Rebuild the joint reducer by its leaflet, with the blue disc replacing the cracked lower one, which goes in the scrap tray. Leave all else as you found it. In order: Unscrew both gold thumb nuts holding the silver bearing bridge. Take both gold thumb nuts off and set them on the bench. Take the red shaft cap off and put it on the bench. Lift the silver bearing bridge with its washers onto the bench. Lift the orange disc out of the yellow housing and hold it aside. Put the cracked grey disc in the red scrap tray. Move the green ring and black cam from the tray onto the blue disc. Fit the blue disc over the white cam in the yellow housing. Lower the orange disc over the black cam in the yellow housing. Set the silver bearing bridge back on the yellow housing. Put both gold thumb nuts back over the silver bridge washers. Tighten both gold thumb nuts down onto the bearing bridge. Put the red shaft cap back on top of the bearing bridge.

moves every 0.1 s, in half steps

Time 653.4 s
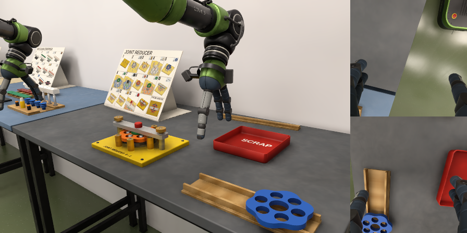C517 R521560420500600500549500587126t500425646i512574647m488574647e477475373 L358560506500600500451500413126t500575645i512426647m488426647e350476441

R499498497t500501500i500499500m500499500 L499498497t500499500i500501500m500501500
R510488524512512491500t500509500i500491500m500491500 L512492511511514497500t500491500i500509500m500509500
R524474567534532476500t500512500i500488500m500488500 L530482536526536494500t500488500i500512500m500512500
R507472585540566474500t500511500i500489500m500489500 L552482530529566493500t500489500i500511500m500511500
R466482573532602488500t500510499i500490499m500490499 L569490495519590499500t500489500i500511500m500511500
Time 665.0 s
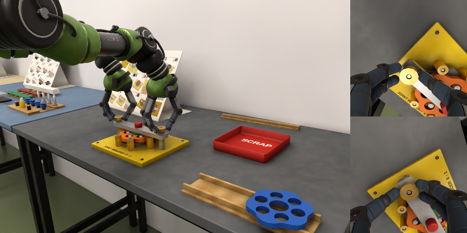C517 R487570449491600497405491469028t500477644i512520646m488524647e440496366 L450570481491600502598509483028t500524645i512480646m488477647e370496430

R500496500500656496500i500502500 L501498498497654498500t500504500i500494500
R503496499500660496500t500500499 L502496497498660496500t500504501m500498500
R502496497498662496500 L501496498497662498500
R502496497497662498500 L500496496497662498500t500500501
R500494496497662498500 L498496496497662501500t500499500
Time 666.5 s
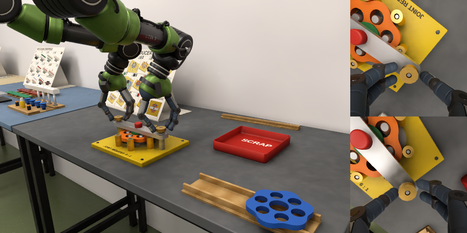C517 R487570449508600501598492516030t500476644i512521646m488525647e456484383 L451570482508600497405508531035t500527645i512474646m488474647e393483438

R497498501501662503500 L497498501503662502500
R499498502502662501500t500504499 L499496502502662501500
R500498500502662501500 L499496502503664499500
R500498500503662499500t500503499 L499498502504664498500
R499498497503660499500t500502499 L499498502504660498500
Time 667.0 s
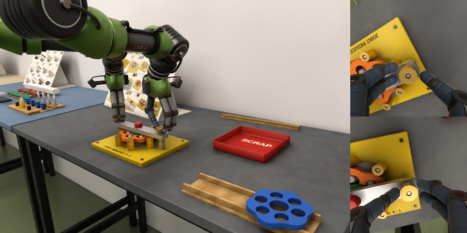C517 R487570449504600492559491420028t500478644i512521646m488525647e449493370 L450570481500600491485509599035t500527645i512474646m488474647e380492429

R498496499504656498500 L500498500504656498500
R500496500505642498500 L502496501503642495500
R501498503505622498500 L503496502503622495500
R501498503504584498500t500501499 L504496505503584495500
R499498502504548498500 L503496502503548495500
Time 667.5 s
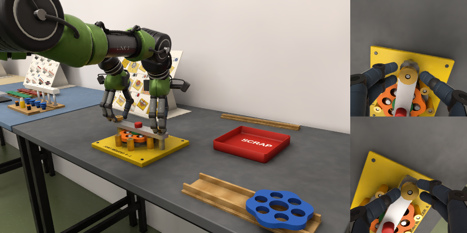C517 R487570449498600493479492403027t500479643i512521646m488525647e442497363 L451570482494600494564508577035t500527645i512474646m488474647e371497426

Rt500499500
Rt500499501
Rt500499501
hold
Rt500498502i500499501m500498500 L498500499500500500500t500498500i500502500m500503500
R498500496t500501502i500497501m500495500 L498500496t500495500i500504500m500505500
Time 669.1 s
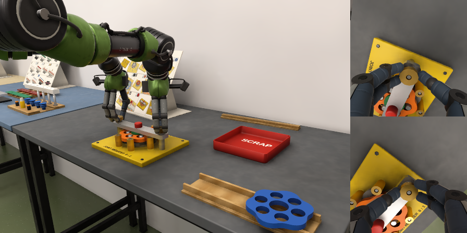C517 R487570449501600491512491401021t500480645i512517646m488518646e443496364 L450571481497600492535509593022t500522646i512484647m488482647e372496426

R498498496502344501500 L498498499502346501500t500482493i500510496m500512495
R496498495502338504500i500490497 L497496498503340502500t500482493m500513495
R496498495502336504500 L497496498503338502500t500483494
R498498495501336503500 L497496498502338504500t500484494
R498498495499338502500 L497496498501338503500
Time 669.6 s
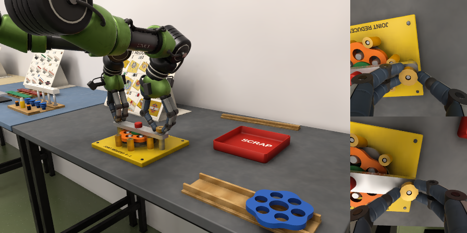C517 R487570449509600498593491463020t500480645i512517646m488518646e452490374 L450571481506600494434509575020t500521645i512484646m488483646e385490432

R499496493498338503500 L497496498501338503500
R501496494498338503500 L497496498501338503500
R501496494496336502500 L497496498500340504500
R503498495497336501500 L497496498498340503500
R503496495497336501500 L498496496499338502500
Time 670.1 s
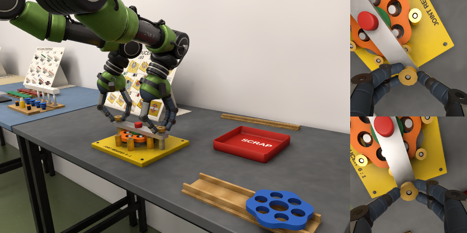C517 R487570449506600506574491566020t500480645i512517646m488518646e456482387 L450571481508600502403508476020t500520645i512484646m488482646e395480441

R503496495498338499500 L498496496497338501500
R505496496497338498500 L499496497498338499500
R504498498498338496500 L498496499498338499500
R504496498498336496500 L499496497498336499500
R504496498499336497500 L499496497498336499500
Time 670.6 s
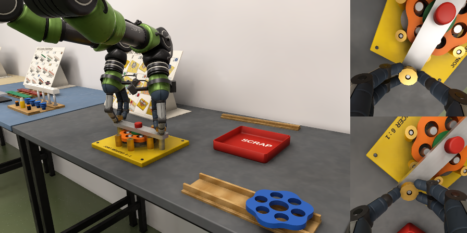C517 R487570448497600509475491596020t500480645i512517646m488518646e450484386 L451571481501600509477509403020t500520645i512484646m488482647e389483444

R504496500499336497500 L498496499498336496500
R503498499500336496500 L498496499498336496500
R502496501500336496500 L498496499499336497500
R502496501500336496500 L498496499499336497500
R500496500500338496500 L498496499502338497500
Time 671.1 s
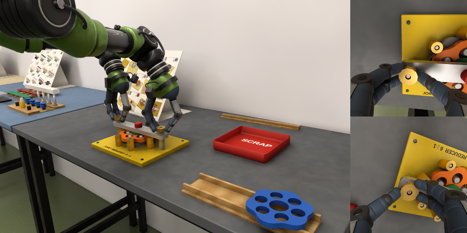C517 R487570448490600501403490521020t500480645i512517646m488518646e442493374 L451571481492600505577509436020t500520645i512484646m488483646e376492436

R500498500503340495500 L497496498502342497500
R500496500505352496500 L498496499503354495500
R499496502505372496500 L498496499503372495500
R500496500505406496500 L499496497503406495500
R500496500504444498500 L499496497505444496500
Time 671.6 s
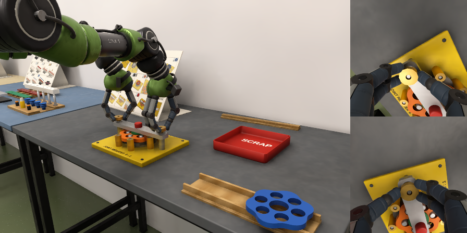C517 R487570449494600494426491434020t500480645i512517646m488518646e440497364 L450570481492600497596509525020t500521645i512484646m488483646e369497428

hold
hold
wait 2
Rt500514495i500489496 Lt500485495
Rt500507498i500495498m500495498 L499494497t500493498i500505498m500506498
R499496497501504498500t500499500i500500501m500499500 L499494497501506498500t500501500i500499500m500499500
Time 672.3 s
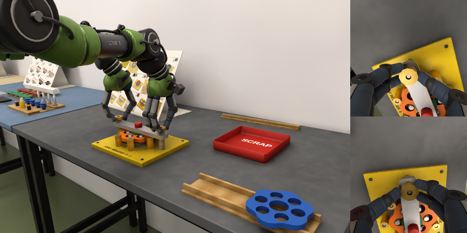C517 R488570449495600494434492425021t500481645i512518647m488519646e440497363 L450570481493600497593508536021t500521645i512484646m488483646e368497427

R499496497500528500500t500498500i500501500m500501500 L499494497501530498500t500501500i500498500m500498500
R498496496500560500500t500497500i500502500m500502500 L499494497501562498500t500502500i500497500m500497500
R499498497500598500500t500497500i500504500m500504500 L499496497500598500500t500503500i500496500m500496500
R499498497500626500500t500495500i500507500m500505500 L499498497500626500500t500505500i500493500m500493500
R501498498499644497500t500495500 L501498498501644498500t500505500
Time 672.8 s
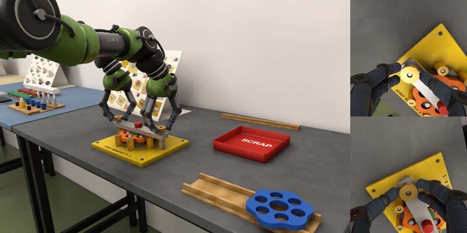C517 R487570448492600497409491460030t500476645i512522647m488523647e440496366 L450570481491600500599509493030t500526645i512479646m488478647e370496430

R501496498499654497500t500497500 L501496498499654497500t500502500
R501496498499660497500 L501496498498660496500t500499500
R501498498499662497500 L501496498497662498500i500499500
R500498496497662498500 L499496497497662498500
R500496496497662498500 L499496497498662499500
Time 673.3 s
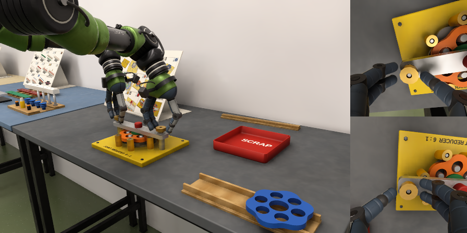C517 R487570449493600506421491561036t500473645i512526647m488525647e444490379 L450570481497600508541509409035t500527645i512475646m488474647e380489439

R498496495497662501500 L498496496497662501500
R497496494497662501500 L496496495499662502500
R497496494496662502500 L496494495498662503500
R496496495498662503500 L496494495498662503500
R496496495498662503500 L497494498500662504500
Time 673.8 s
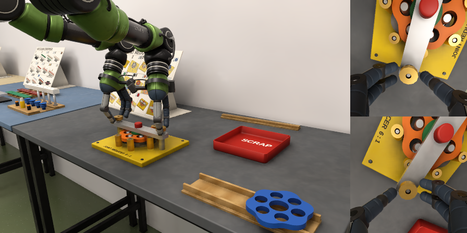C517 R487570449502600508519491598036t500473645i512526647m488525647e453482389 L450570481506600506438508422035t500527645i512475646m488474647e392481444

R496496495499662502500 L496496500501662503500
R495496497501662503500 L496496500501662503500
R495496497501662503500 L496498500502662501500
R494496499502664504500 L496498500503662502500
R496496500502664504500 L496498500503662502500
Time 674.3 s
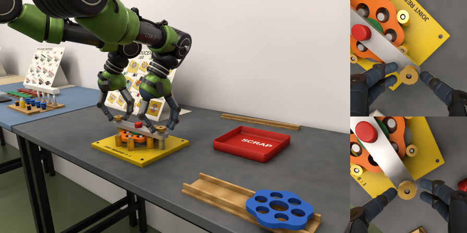C517 R487570449509600502596491527036t500473645i512526647m488525647e455485382 L450570481509600497402509520035t500527645i512475646m488474647e392484438

R496498500502664504500 L497496501503664502500
R496498500502662504500 L497496501504664500500
R497498501503662502500 L499498502504664500500
R497496501503662502500 L498498503503662499500
R497496501503660499500 L498498503504660498500
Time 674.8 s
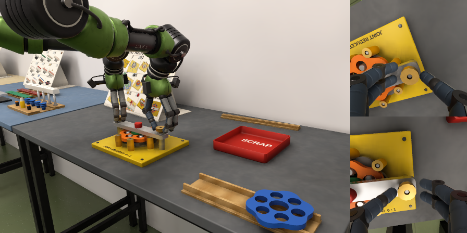C517 R487570448505600493567491427036t500473645i512526647m488525647e449493369 L450570481501600491475509596035t500527645i512475646m488474647e380493429

R498496503503658499500 L499496502504656498500
R500498504504642498500 L501496503505642496500
R500498504506622497500 L502496504503622495500
R500498504506584497500 L502496504503586495500
R498496503504548498500
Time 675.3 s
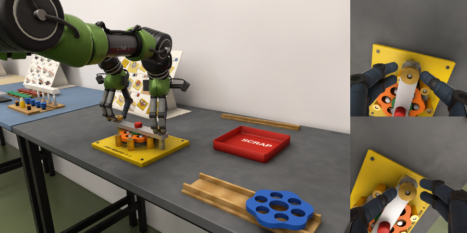C517 R487569449498600492482492402036t500473645i512526647m488525647e442497362 L450570481494600493561509579035t500527645i512475646m488474647e370497426

hold
R498498499
L498500499
hold
Rt500501501i500497500m500497500 Lt500498500i500502500m500502500
R499500497t500504501i500494500m500495500 Lt500495500i500505500m500505500
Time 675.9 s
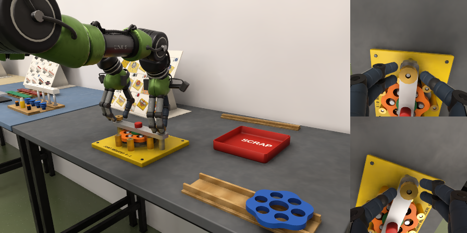C517 R487569449498600493473492404036t500473645i512526647m488525647e441497362 L451570481495600495568507573035t500527645i512475646m488474647e369497426

R499500497503500499500t500504500m500495500 L498502499
Rt500506500i500494500m500495500 Lt500495500i500505500m500505500
Rt500506500i500494500m500495500 Lt500495500i500505500m500505500
Rt500505500i500494500m500495500 Lt500501500i500505500m500505500
R498500499500498500500t500500499i500494500m500499500 Lt500501500i500505500m500501500
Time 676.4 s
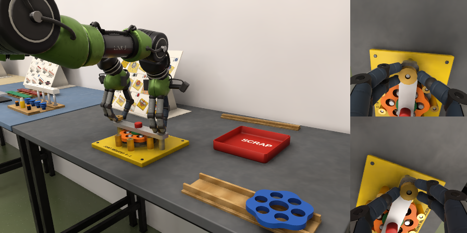C517 R487569449498600494473493404023t500478646i512518647m488519647e441497361 L451570482495600495568507573023t500521646i512481647m488481647e369497426

R498500499500476500500t500506498i500496498m500496498 L497500498500478500500t500495499i500503499m500503499
R498500499500446500500t500512496i500492497m500491497 L498500499500448500500t500487496i500506497m500507497
R498500499500410500500t500515495i500491496m500490497 L498500499500408500500t500482493i500510496m500511496
R498498499500380500500t500513496m500492498 L497498498500378500500m500511496
R497498498500358500500t500513495i500491496m500491497 L497498498502358501500
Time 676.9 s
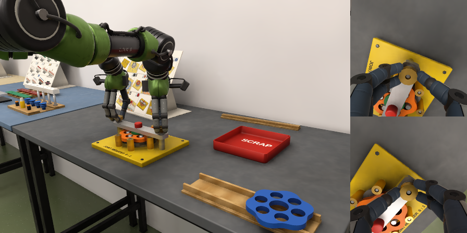C517 R487570449501600492512492401021t500479645i512516647m488518646e443496363 L450570482497600492535508593020t500520645i512483646m488482646e372496426

R498498496502346501500t500515495i500490496m500490497 L495498497502346501500m500511496
R498498496502340501500t500517494i500489496m500489496 L497496498503340502500
R498498496501338503500 L497496498503338502500
R498498495501338503500 L498496496502336504500
R498498495498336503500 L498496496502336504500
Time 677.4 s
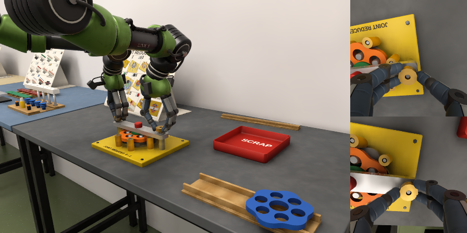C517 R487570449508600498592492463020t500479645i512516646m488517646e452490374 L450570481506600494435509576020t500520644i512483646m488482646e385490432

R498498495498336503500 L498496496501336503500
R501496494496338502500 L498496496500338504500
R501496494496338502500 L498496496498338503500
R501496494497338501500 L498496496498338503500
R503498495497338501500 L499496497497336501500
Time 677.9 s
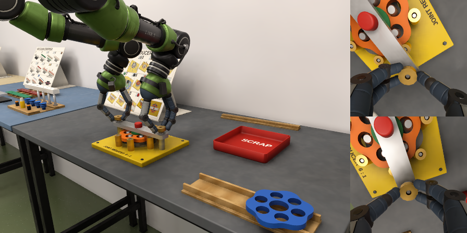C517 R487570449505600506575492566020t500479645i512516646m488517646e456481387 L450570481508600503403508477020t500520644i512483646m488482646e395481441

R503498495498338499500 L499496497497336501500
R505496496497336498500 L499496497497336501500
R505498496498336496500 L499496497497336501500
R505498496498336496500 L499496497497336501500
R504498498498336496500 L499496497497336498500
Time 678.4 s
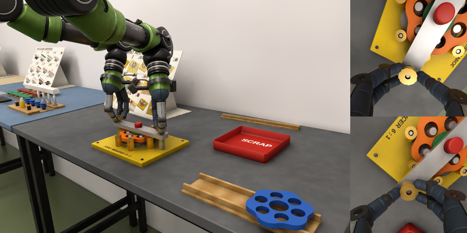C517 R487570448497600508475491596020t500480645i512516647m488517646e450484387 L450570481501600509477509403020t500520644i512483646m488482646e389483444

R505496498498336495500 L498496499497336498500
R504496500500336496500i500487495 L498498499498336496500
R503496499500336496500 L498498499499336497500
R503498499502338497500 L498498499499336497500
R502498501503340495500 L498496499499338497500
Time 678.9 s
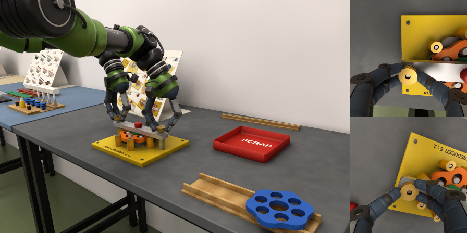C517 R487570448491600501403491520020t500480645i512517647m488518646e442493374 L451570481493600505576509436020t500520644i512483646m488482646e376492436

R502498501503342495500 L497496501500340496500
R500496500503354495500 L498496499500354496500
R500496500505374496500 L498496499501372494500
R500496500504408498500 L498496499503406495500
R500496500504446498500 L498496499502444497500
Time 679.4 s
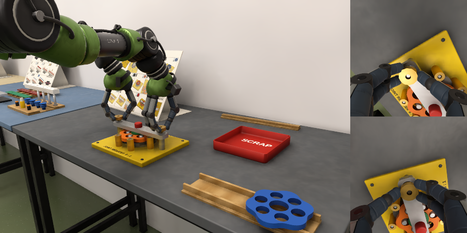C517 R487569449494600495426492433020t500480645i512517647m488518646e440497363 L451570481492600497597508525020t500520645i512483646m488483646e369497428

hold
hold
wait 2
Rt500514495i500487495m500488496 Lt500485495
Rt500507498i500494498m500494498 Lt500493498i500505499m500505499
R501496498500504500500t500499500i500500501m500500501 L498496496500504500500t500501500i500499500m500499500
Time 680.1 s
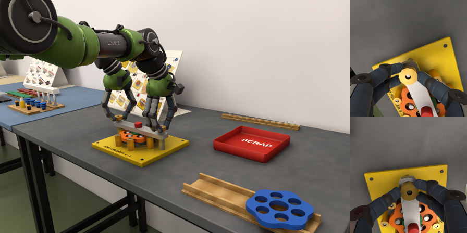C517 R488569449496600495434493426021t500480645i512517647m488518647e439497362 L451570481493600497593507535021t500520645i512483646m488482646e368497427

R501496498500528500500t500498500i500501500m500502500 L498496496500528500500t500502500i500498500m500498500
R499496497500560500500t500497500i500502500m500502500 L498496496500560500500t500502500i500497500m500497500
R498498496499600502500t500496500i500503499m500503499 L498498496500600500500t500503500i500496500m500496500
R499498497498630499500t500494500i500508499m500505499 L499498497500630500500i500496500m500496500
R499498497498648499500t500496500 L499498497499650497500t500502500
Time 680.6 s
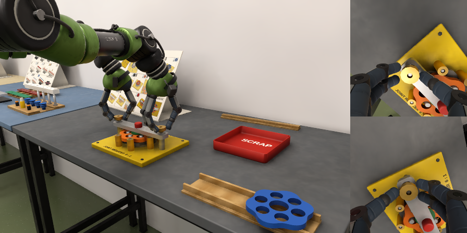C517 R487569448492600497408492461030t500475645i512521647m488523647e440496366 L450570481491600501599509492030t500525645i512479646m488478646e370496430

R503498499499658497500t500498500i500504500m500503500 L501496498499658497500t500501499
R501498498499662497500 L502496497498662496500
R502498497498662496500 L502496497497662498500i500498500m500499500
R500496496497662498500 L500496496496662500500t500500501i500497500m500498500
R498496495497662498500 L499496497497662501500
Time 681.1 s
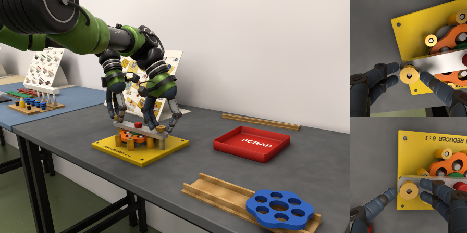C517 R487569449494600506423492563036t500473645i512526647m488526646e444490379 L450570481497600508539508408033t500526644i512476646m488476646e380489440

R497496494497662501500 L498496496497662501500
R497496494497662501500 L496494495499662502500m500499500
R497496494496662502500 L496494495499662502500
R497496494498662503500 L495494497498662503500
R494496494498662503500 L495496497500662504500
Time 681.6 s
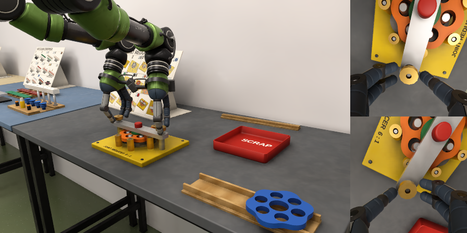C517 R488569449503600508521492597036t500473645i512526647m488526646e453481389 L450570481506600506436508424035t500526645i512475646m488475646e392481444

R494496494498662503500 L494496499501662503500
R495496497500662504500 L497496498501662503500
R495496497501662503500 L496496500502662504500
R494496499501664503500 L497496501503662502500
R494496499501664503500 L496498500503662502500
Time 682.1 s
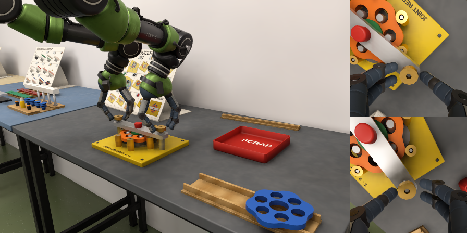C517 R488569449508600501596492525036t500473645i512526647m488526646e456485383 L450570481508600497403508523035t500526645i512475646m488475646e392484437

R496498500502664504500 L496498502503662502500
R496498500503662502500 L497498501504664500500
R497498501503662502500 L499498502504664500500
R497498501504662500500 L499496502503664499500
R497498501504660500500 L499496502504660498500
